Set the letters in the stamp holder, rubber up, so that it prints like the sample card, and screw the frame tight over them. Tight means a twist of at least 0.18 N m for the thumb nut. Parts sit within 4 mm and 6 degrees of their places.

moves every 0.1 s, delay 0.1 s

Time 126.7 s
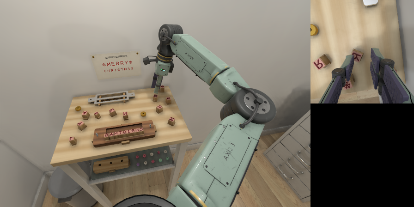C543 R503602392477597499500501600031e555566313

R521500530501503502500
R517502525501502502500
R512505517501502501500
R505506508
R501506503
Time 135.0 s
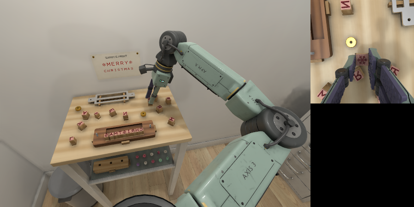C543 R491600359470595497488499599022e568570298

R484500463499495501500
R483499464499495501500
R484500467499496500500
R488504474499497500500
R493508484
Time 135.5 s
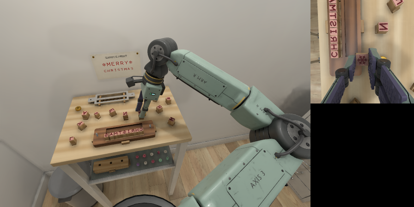C543 R483601341470595495481500598022e571571294

R497510491
R499510497
R500507499
R501505500
R501502500
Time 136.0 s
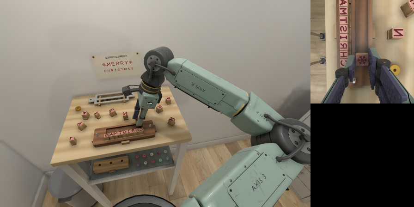C543 R483605339470595494481500598022e572573293

hold
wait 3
R500501500
R500502499
R500502499
R500502500
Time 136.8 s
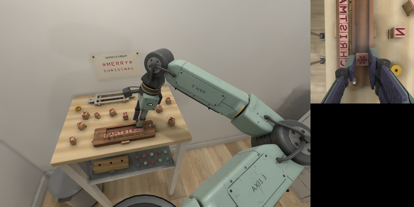C543 R483606339470595494481500598022e572574293

R500502500
hold
R501501500
R501501500
R502501500
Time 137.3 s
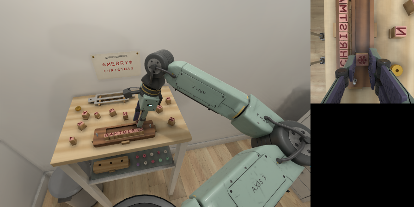C543 R483606339470595494481500598022e572574293

hold
R501501500
R501501501
hold
R501500500
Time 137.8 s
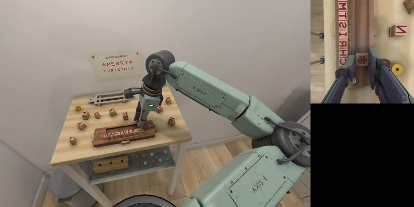C543 R484607339470595494481500598022e572574292

hold
hold
hold
R500500500500500500515
R500500500500500500503
hold
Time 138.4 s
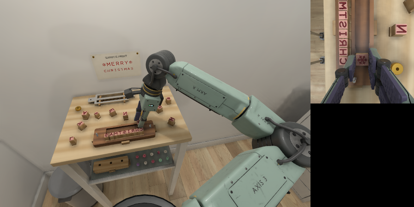C543 R484607339470595494481500598025e573574292

hold
hold
hold
R500496500
R500492500500499500500
R503490501501497499500
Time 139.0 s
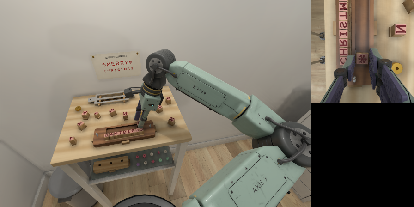C543 R484605339470595494480500598025e572574292

R506489501501495498505
R513492502501491497500
R518496504501487495500
R522498505502485494500e500488497
R521499505502484494500e501479493
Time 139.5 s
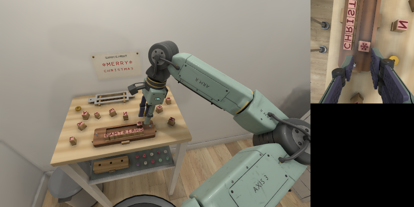C543 R493601341479597491460500591030e572570292

R522500505503484494500e502477490
R522501506503484495500e502479490
R522501505503485495500e502487491
R522501505504484494500e502489491
R521501505505484495500e502491491
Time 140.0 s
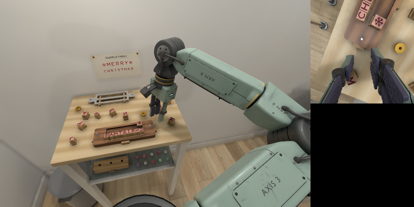C543 R504602343491599493434500575030e573561287

R520501505505484495504e503490490
R521502505504485495500e504495490
R521502504504485496500e505501490
R516504503504488497497
R511507502503492498500
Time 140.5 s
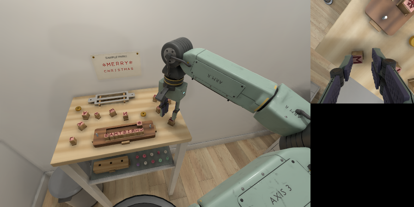C543 R514603345499600499418500557033e575560282

R505508501501496499500
R502506501
hold
R500501500
hold
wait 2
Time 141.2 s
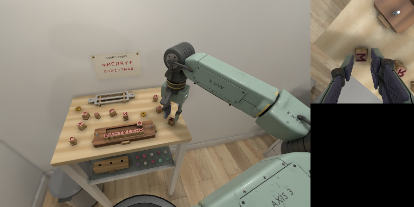C543 R515606346500600500416500554031e576562281

R500501500
R501502500
R501504500
R501505499
R501506499
R501506499
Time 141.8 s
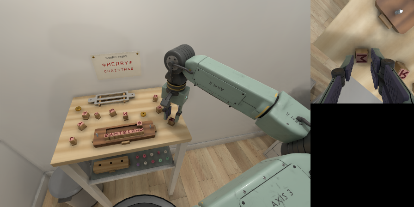C543 R516608346500600500416500554031e577563281

R500506500
R500505500
R500504500
R501503500
hold
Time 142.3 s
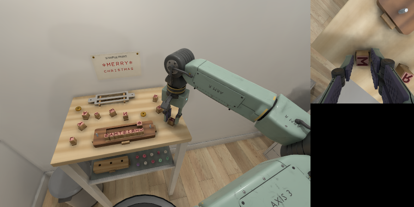C543 R516611346500600500416500554031e577564280

hold
hold
R500500500500500499488
hold
hold
hold
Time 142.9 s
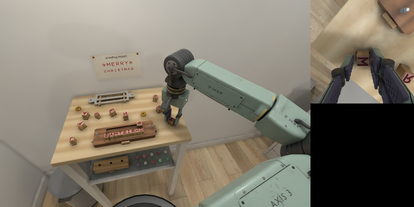C543 R516611346501600500416501554031e577564281

hold
hold
hold
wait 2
R500500500500500500496
hold
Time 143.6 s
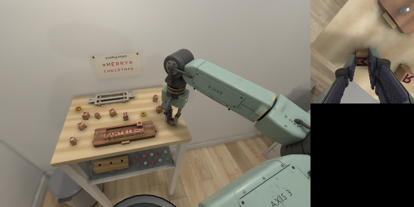C543 R516611346500600500416500554022e577564281

hold
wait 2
R500495500
R500490500
R499485500
R498482499e497483497
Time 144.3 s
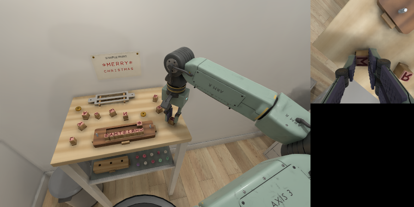C543 R516607346500600500416500554022e576562281

R493482498500502500500e495480499
R487485497500504500500e494485503
R481491497500508500500e493488507
R476496496500512501500
R472498494500515501500
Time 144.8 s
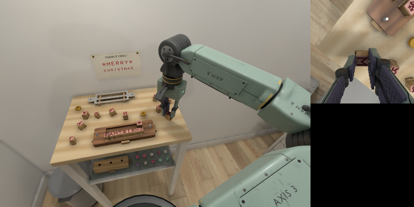C543 R509600344501600500421500561022e573553283

R471499494500517500500
R472499495500517500500
R473499495500517501500
R473499494500518501500e490493514
R473499494500517501500e489496516
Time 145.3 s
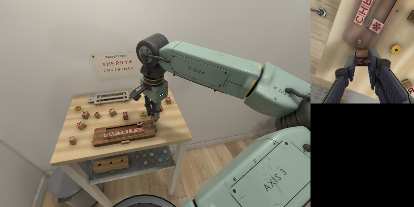C543 R494599341500600500444500583022e567546290

R472499495500517500500e488499519
R472500495500517500500e487503520
R472501495500517501500e486500519
R475502495500515501500e488502517
R484505497500510500500e493508514
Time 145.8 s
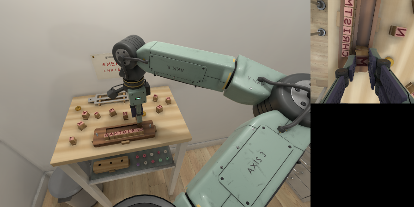C543 R478600338500600500475500597022e560547300

R492509498500505500500e498513510
R498511499500502501500
R501510499
R501507499
R500505500
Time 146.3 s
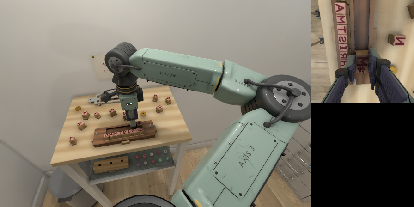C543 R476605337499600500480500598022e560551302

hold
hold
hold
R500501499
R500502499
hold
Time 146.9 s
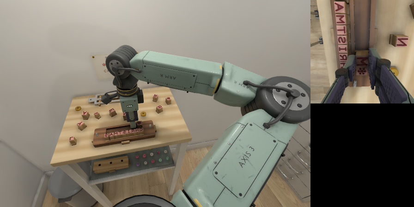C543 R476606337499600500480500598022e560551302

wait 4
R500501500
R500502500
R500503500
hold
R501501500
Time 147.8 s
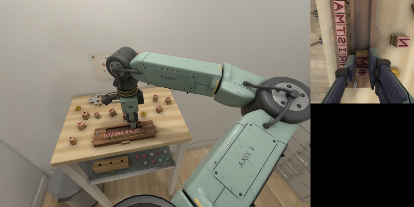C543 R476607337499600500480500598022e560552302

R502500500
R502500500
R502500500
R502500500
hold
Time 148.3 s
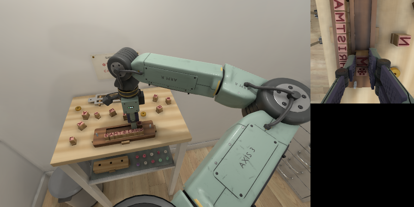C543 R477607337499600500480500598022e561552302

R501500500
hold
hold
hold
R500500500500500499514
R500500500500500499503
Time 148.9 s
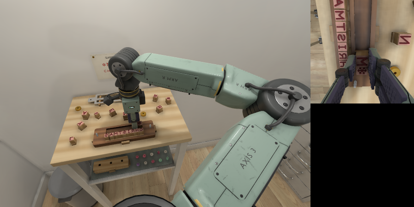C543 R477607337500600500480500598025e561552302

R500499500500500500500
hold
R500500500
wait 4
R500497500
R499493501500499500500
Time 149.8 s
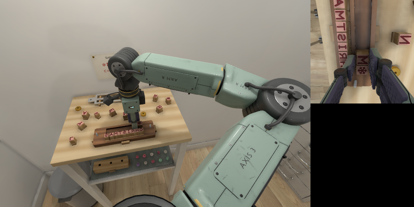C543 R477607337500600500480500598025e561552302

R498492502500495500500
R496494503500491500504
R494496505500487500500
R493498507500484500500
R492499506500483500497
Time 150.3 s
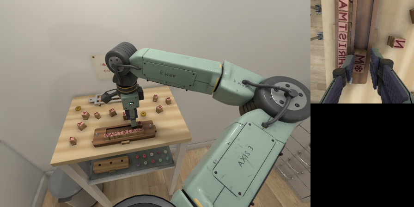C543 R476603339500600500465500594029e558553305

R492499506500483500500
R492498506500483500500
R492498506500483499500
R492499506500483500500
R492500506500483500500
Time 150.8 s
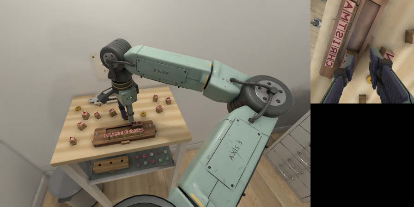C543 R471603342500600500437500578026e554555310

R492500506500483500500
R492500506500483500504
R492500506500483500500
R492501507500483500500
R492501506500483500500
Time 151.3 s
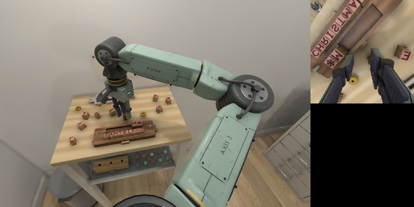C543 R467603346500600500416500554030e549558315

R491500506501483500500
R491500505501483500500e492494504
R492500505500483500500e493487501
R493500506500483500503e493492503
R493500507500483500500
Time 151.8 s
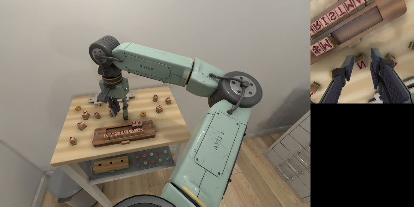C543 R462603349500600500403500524030e545556318

R492501506500483500500
R492501505500484500497
R492500505500483500500
R492500506500483500500
R492500506501484500500
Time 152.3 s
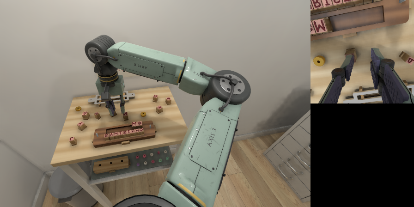C543 R458603352501600500400500492030e541559321

R492500506501483500500
R492500506500483500500e492495503
R492500506500483500500e492488500
R493500506500483500500e493492501
R492500506500483500504
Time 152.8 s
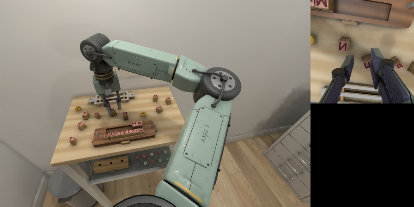C543 R454603355501600500408501461030e536556323

R492500507500483500500
R492501506500484500500
R494503505500487500497
R496506504500491500500
R498507502
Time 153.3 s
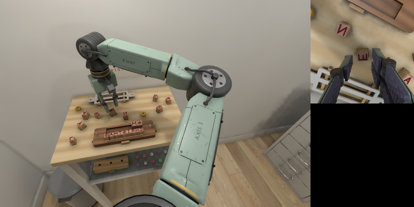C543 R450604358501600500422500437031e532559326

R499506501
R500504500
hold
hold
hold
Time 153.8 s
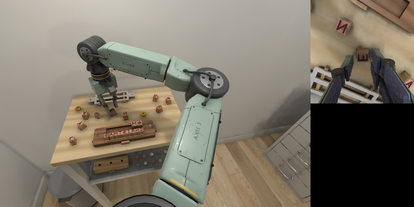C543 R450606359501600500423500436031e532560326

R500501500
R500502499500499500500
R500504499
R500505499500499501500
R499506499500499501500
R500506500
